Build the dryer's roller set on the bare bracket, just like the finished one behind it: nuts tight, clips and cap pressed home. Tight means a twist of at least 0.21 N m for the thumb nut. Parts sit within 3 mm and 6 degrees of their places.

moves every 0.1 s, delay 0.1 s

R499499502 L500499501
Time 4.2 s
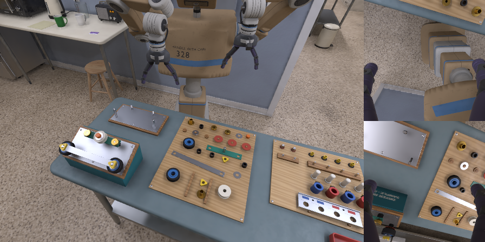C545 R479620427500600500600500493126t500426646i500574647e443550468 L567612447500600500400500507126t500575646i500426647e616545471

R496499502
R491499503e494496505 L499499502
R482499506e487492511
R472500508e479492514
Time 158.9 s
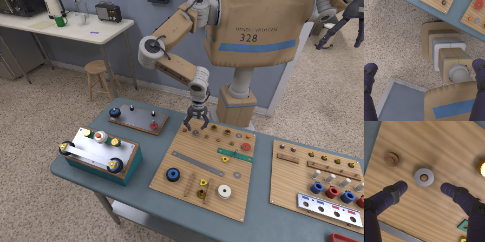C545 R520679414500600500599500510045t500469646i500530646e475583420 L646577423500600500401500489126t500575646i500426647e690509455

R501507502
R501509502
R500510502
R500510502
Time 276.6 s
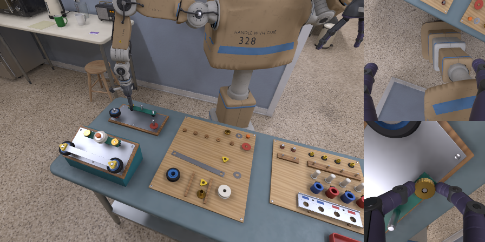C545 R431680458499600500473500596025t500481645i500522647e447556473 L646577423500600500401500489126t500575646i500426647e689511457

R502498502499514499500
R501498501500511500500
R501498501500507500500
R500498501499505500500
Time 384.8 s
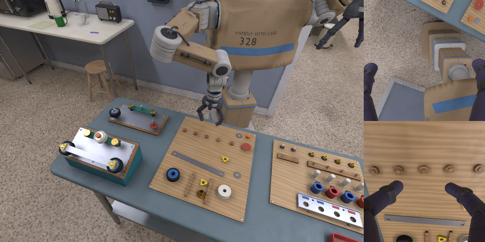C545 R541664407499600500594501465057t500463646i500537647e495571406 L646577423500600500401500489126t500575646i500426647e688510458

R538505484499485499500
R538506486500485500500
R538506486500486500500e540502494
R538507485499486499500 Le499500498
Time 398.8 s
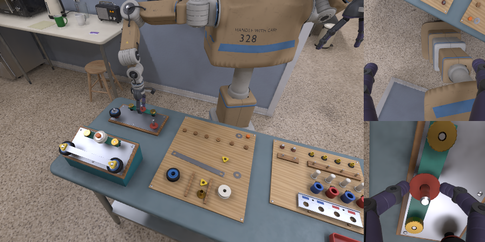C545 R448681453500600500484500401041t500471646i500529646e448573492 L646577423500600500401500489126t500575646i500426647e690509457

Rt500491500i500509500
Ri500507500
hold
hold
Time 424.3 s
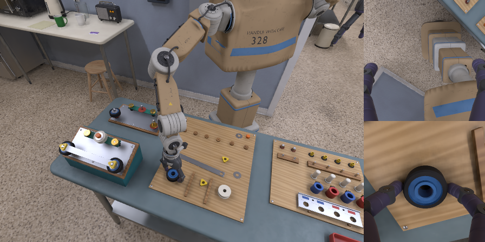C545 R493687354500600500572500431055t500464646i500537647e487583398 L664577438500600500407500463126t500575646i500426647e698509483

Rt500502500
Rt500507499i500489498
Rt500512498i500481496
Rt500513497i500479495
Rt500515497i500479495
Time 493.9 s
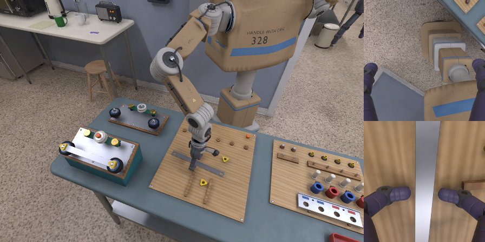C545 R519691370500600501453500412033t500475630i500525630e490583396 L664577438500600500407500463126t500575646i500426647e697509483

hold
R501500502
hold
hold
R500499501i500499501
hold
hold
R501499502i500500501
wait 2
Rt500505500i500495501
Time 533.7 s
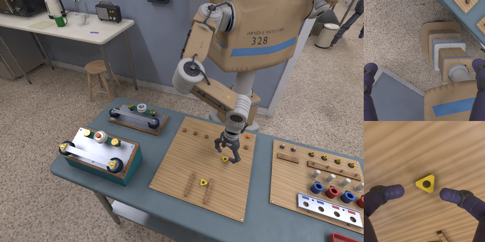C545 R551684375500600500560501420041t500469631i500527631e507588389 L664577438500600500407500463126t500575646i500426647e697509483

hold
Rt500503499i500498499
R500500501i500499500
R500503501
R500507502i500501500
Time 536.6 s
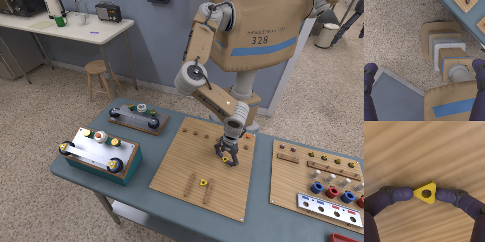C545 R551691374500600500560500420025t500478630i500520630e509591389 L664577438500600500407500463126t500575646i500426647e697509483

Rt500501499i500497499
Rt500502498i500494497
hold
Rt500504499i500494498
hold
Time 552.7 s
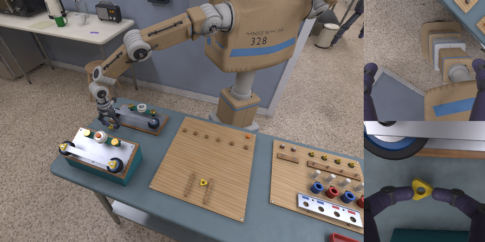C545 R412687423500600500594500465021t500479630i500517631e460582434 L664577438500600500407500463126t500575646i500426647e697509483

R502491502
R501490501
R501490501
R501488501
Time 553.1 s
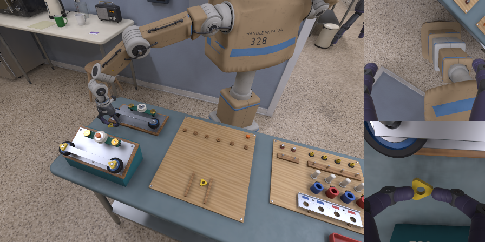C545 R412683423500600500594500465021t500479630i500517631e460578432 L664577438500600500407500463126t500575646i500426647e697509483

R502487502
R501487501
R501488501
R501488502500502499500
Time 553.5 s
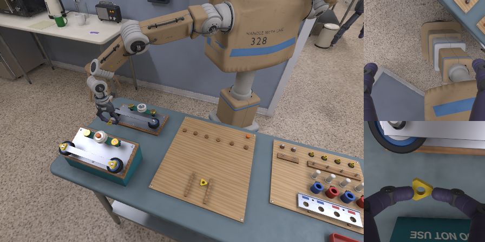C545 R412679423500600500594500465021t500479630i500517631e460573431 L664577438500600500407500463126t500575646i500426647e697509483

R501487503500506500500
R501487504500510500500
R501489505500513500500
R501490506500515500500
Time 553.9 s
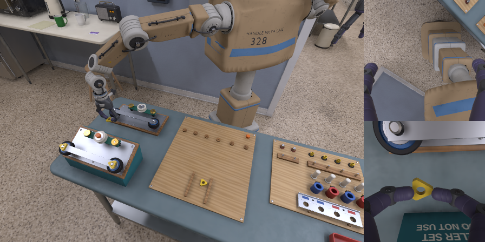C545 R412674424500600500588500452021t500479630i500517631e460569430 L664577438500600500407500463126t500575646i500426647e697509483

R501490507500515499500
R501490508500515499500
R502492508500515500500
R502494510500515500500
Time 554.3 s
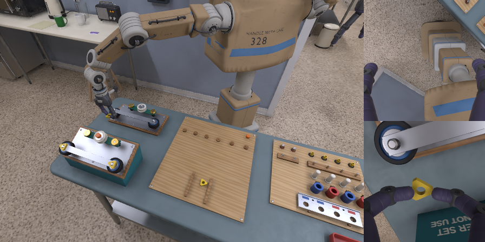C545 R412670427500600500572500431021t500479630i500517631e460566430 L664577438500600500407500463126t500575646i500426647e697509483

R501495512500515500500
R501495512500515500500
R501496512500515500500
R502497512500515500500
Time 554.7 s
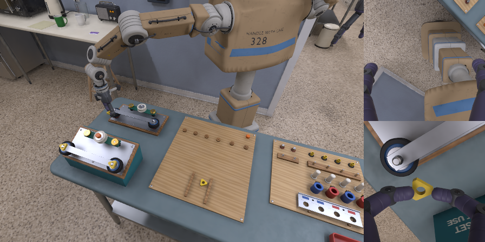C545 R413669432500600500554500416021t500479630i500517631e460566430 L664577438500600500407500463126t500575646i500426647e697509483

R502497512500515500500
R501497512500515500500
R502498512499515500500
R501499512499514500500
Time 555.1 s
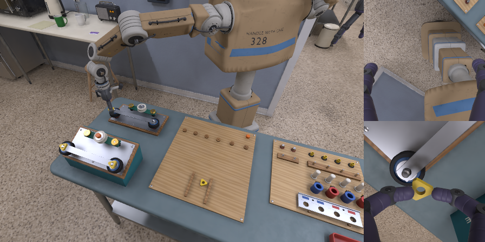C545 R413669436500600500536500407021t500479630i500517631e459566431 L664577438500600500407500463126t500575646i500426647e697509483

R501500511500512500500
R501501509500511500500
R502501508500510500500
R501500507500507500500
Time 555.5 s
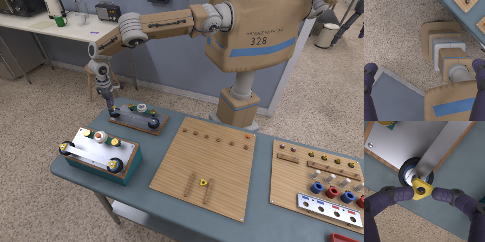C545 R413670440500600500518500402021t500479630i500517631e459568432 L664577438500600500407500463126t500575646i500426647e697509483

R501500506500504500500
R501500505
R501500503
hold
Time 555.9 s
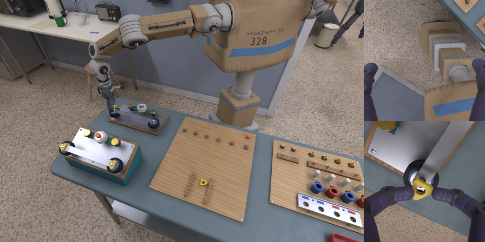C545 R413670442500600500515500401021t500479630i500517631e459569433 L664577438500600500407500463126t500575646i500426647e697509483

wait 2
R501499501
R502501502
R502502502
R501502500
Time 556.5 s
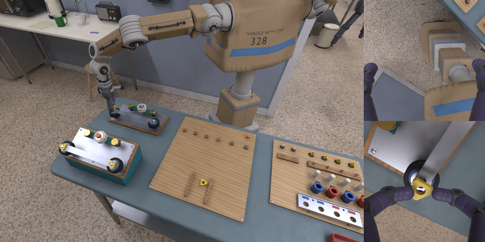C545 R413671442500600500515500401021t500479630i500517631e459570433 L664577438500600500407500463126t500575646i500426647e697509483

R501501500
R501501501
R501501501
R501501501
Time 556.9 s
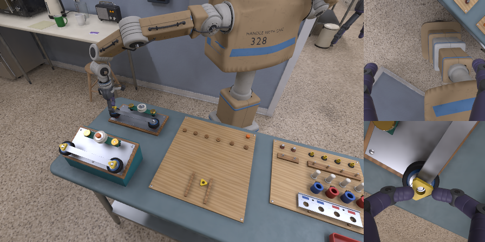C545 R413672442500600500515500401021t500479630i500517631e459571433 L664577438500600500407500463126t500575646i500426647e697509483

R501502501
R501502501
R501501501
R501501501
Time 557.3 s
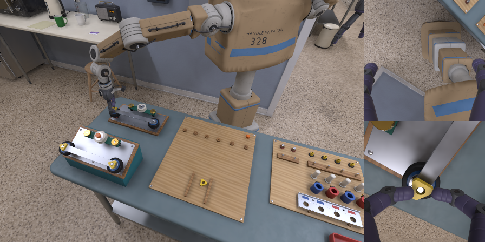C545 R413674442500600500515500401021t500479630i500517631e459572433 L664577438500600500407500463126t500575646i500426647e697509483

R501501501
R501501501
R501501501
R501501501
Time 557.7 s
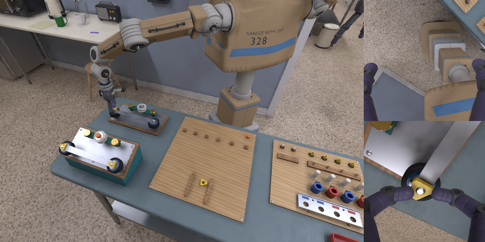C545 R413675442500600500515500401021t500479630i500517631e459573434 L664577438500600500407500463126t500575646i500426647e697509483

R501501501
hold
hold
R500499501
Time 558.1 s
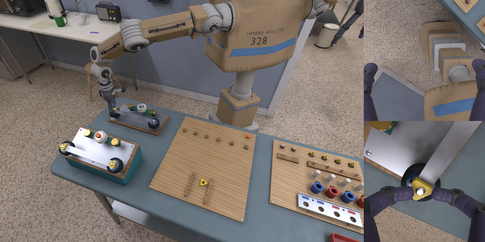C545 R413675442500600500515500401021t500479630i500517631e459573434 L664577438500600500407500463126t500575646i500426647e697509483

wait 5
Rt500506497i500493497
Rt500507497
R501500501t500507496
Ri500492497
R501500501t500506498i500491496
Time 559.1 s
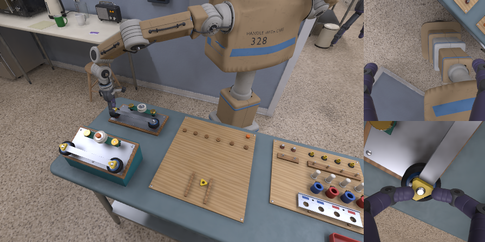C545 R413675442500600500515500401019t500480629i500516630e459573434 L664577438500600500407500463126t500575646i500426647e697509483

hold
R501501501
hold
R501502501
hold
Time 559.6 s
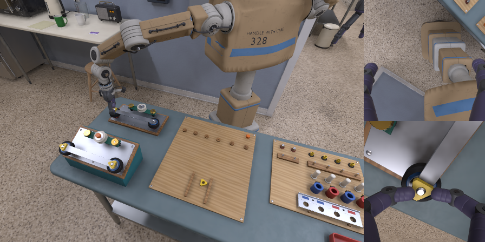C545 R413675442500600500516500401019t500480630i500516630e459574434 L664577438500600500407500463126t500575646i500426647e697509483

R501503501
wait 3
R501504501
hold
R501505501
hold
R501506501
hold
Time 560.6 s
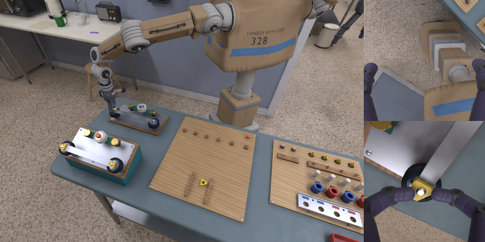C545 R413675442499600500516501401019t500480629i500516630e459575434 L664577439500600500407500463126t500575646i500426647e697509483

R501507501
hold
R502504501
hold
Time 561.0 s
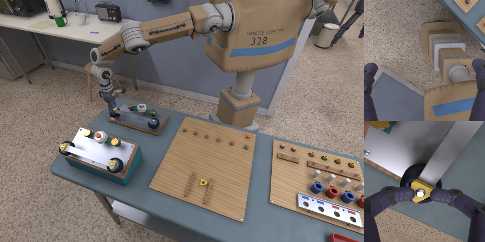C545 R413677442499600501515501401013t500482628i500512628e459576435 L664577438500600500407500463126t500575646i500426647e697509483

hold
Rt500504499i500495498
hold
Ri500494498
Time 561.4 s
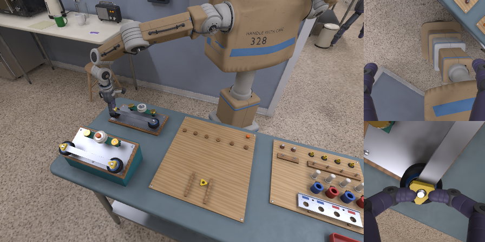C545 R413677442500600500515500401013t500483628i500512629e459575435 L664577438500600500407500463126t500575646i500426647e697509483

hold
Rt500505499
Ri500494498
hold
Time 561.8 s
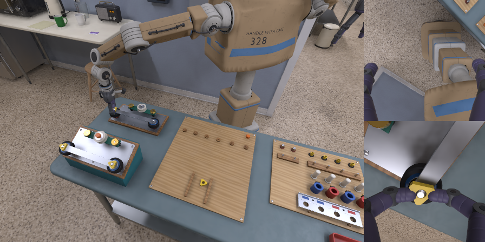C545 R413677442499600500516500401012t500483628i500511629e459575435 L664577438500600500407500463126t500575646i500426647e697509483

hold
Rt500505499i500494498
hold
hold
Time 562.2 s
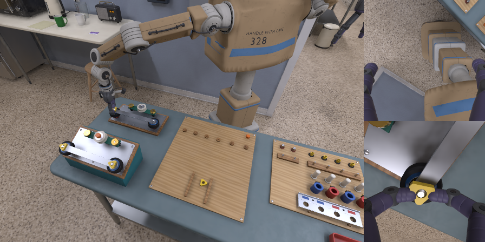C545 R413677442499600500516501401012t500483629i500511629e459575435 L664577439500600500407500463126t500575646i500426647e697509483

Ri500493497
Rt500505499
hold
Rt500505499
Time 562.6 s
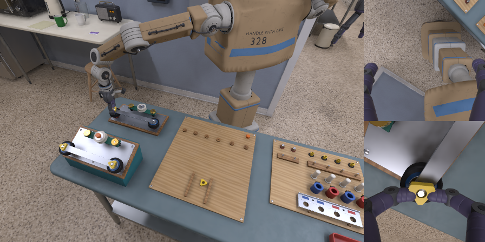C545 R412677442499600500516501401009t500484629i500510628e459575435 L664577439500600500407500463126t500575646i500426647e697509483

Rt500505499
hold
hold
hold
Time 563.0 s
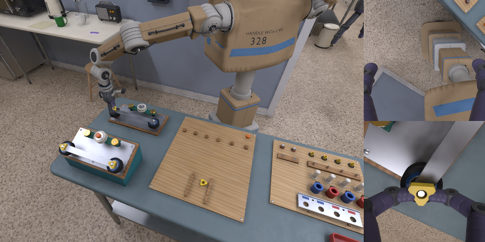C545 R412677442499600500516501401009t500484629i500510628e459575435 L664577439500600500407500463126t500575646i500426647e697509483

Rt500505498
Ri500494498
hold
Rt500505499
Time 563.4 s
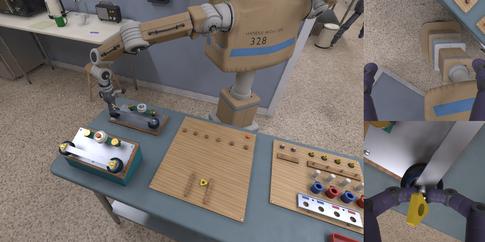C545 R413677442500600501516501401007t500485628i500508628e459575435 L664577439500600500407500463126t500575646i500426647e697509483

R503501500
hold
hold
hold
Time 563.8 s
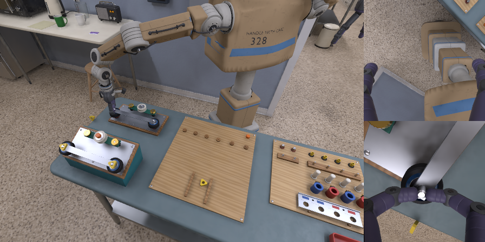C545 R413677442499600501516501401007t500485629i500508629e459575435 L664577439500600500407500463126t500575646i500426647e697509483

hold
hold
hold
hold
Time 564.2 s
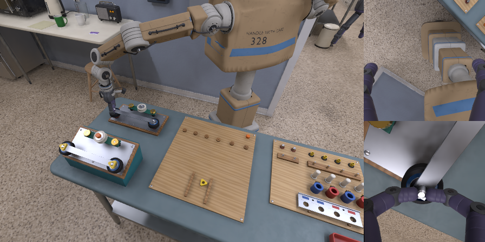C545 R413677442499600501516501401007t500485629i500508629e459575435 L664577439500600500407500463126t500575646i500426647e697509483

hold
hold
hold
hold
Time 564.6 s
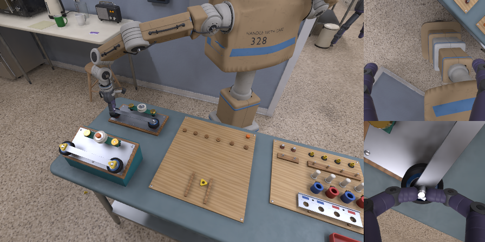C545 R413677442499600501516501401007t500485629i500508629e459575435 L664577439500600500407500463126t500575646i500426647e697509483

hold
hold
hold
hold
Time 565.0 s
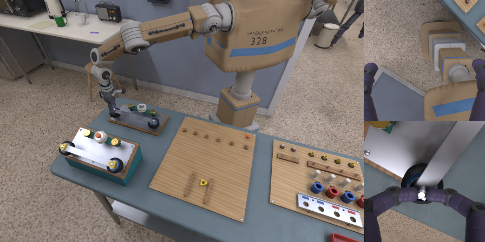C545 R413677442499600501516501401007t500485629i500508629e459575435 L664577439500600500407500463126t500575646i500426647e697509483

hold
hold
hold
hold
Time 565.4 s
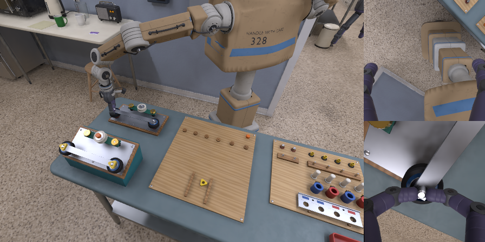C545 R413677442499600501516501401007t500485629i500508629e459575435 L664577439500600500407500463126t500575646i500426647e697509483

R502500500t500503499i500497498
R502499500t500501500i500499500
Rt500498500i500502500
R502498500t500496500i500504500
Rt500491502i500511501
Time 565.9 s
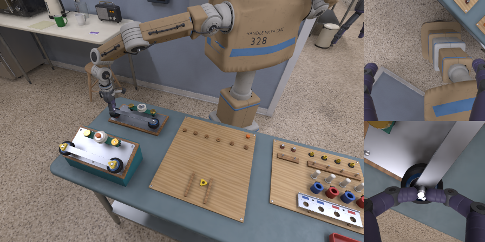C545 R413677442500600500515500401012t500482629i500511629e459575435 L664577438500600500407500463126t500575646i500426647e697509483

Rt500485501i500516501
R501494501t500485501i500514501
R502489502i500509501
R502484502t500500501
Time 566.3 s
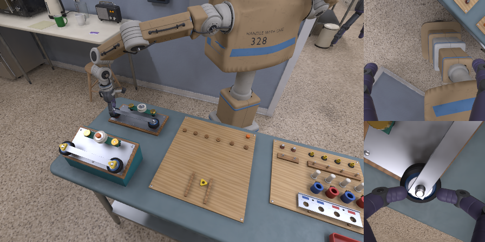C545 R413674442500600500516500401042t500467630i500525630e459573434 L664577438500600500407500463126t500575646i500426647e697509483

R501482501t500505501
R501482501t500506500
R502484501
R501489501
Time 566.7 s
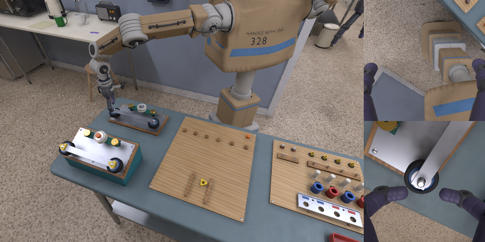C545 R413667442500600500515500401036t500473630i500526630e459567432 L664577438500600500407500463126t500575646i500426647e697509483

hold
hold
hold
R503493501500501500500t500494501i500507502
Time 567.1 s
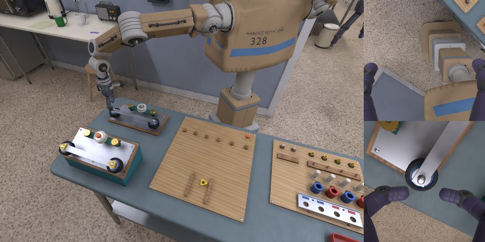C545 R413667442500600500515500401036t500473630i500526630e459566432 L664577438500600500407500463126t500575646i500426647e697509483

R506487500500502500500t500491508i500519516
R510479501500504500500t500474516i500528516
R515471502500505500500t500471513i500534511
R524468501500506500500t500468508i500529503
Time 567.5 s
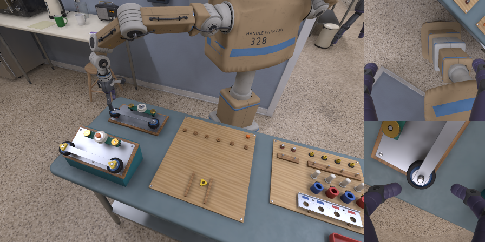C545 R418657442499600500509500400098t500445646i500560647e461556428 L664577438500600500407500463126t500575646i500426647e697509483

R532469501500507499500t500479502i500520500
R535472504500507499500t500486499
R536474507500507499500
R538477509500507499500t500496499
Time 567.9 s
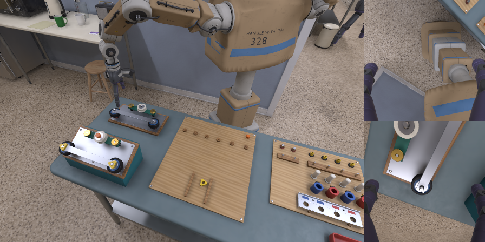C545 R432647443499600500500500400126t500427646i500574646e469540422 L664577438500600500407500463126t500575646i500426647e697509483

R539481511500507499500t500499500
R540483514500508499500e516483491
R539485516500508499500
R539488517500507499500
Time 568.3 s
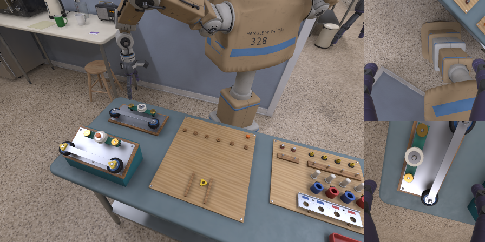C545 R451639448499600500487500401126t500426646i500574646e477531418 L664577438500600500407500463126t500575646i500426647e697509483

R539491516500507499500
R535494516500507499500
R531496515500506499500e501499499
R523498511500504499500
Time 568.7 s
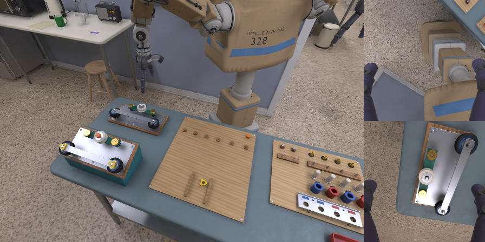C545 R465637454499600500478500402126t500426646i500574647e479528418 L664577438500600500407500463126t500575646i500426647e697509483

R515500508500503499500
R507500505
R503499503
hold
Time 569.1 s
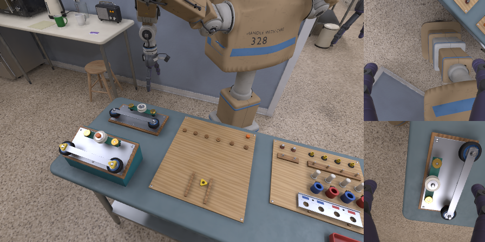C545 R469637455500600500476500403126t500426646i500574647e479529418 L664577438500600500407500463126t500575646i500426647e697509483

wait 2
Re502492506
Re503485514
Re503483518
Re503484518
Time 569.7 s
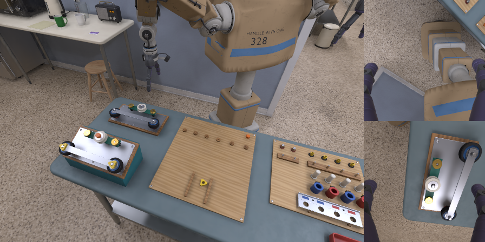C545 R469637455500600500476500403126t500426646i500574647e479524423 L664577438500600500407500463126t500575646i500426647e697509483

R500499502e501488516
R501499504500500498500
R502500507499501494500
R503501511497501492500
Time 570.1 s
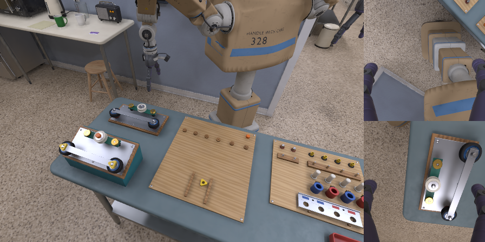C545 R469637456503600500476500403126t500426646i500574647e478521429 L664577438500600500407500463126t500575646i500426647e697509483

R504501514496501490500
R505502515496502487500
R506502515496502486500
R507503515496502486500
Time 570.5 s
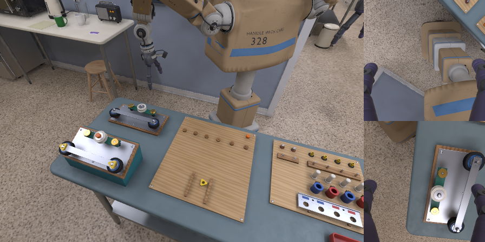C545 R471639462522597493473499404126t500426646i500574647e471526436 L664577439500600500407500463126t500575646i500426647e697509483

R507503515496502487500e486511525
R505503515497501487500e494496547
R506503516497502487500e501489569
R506502517496503487500e503497571
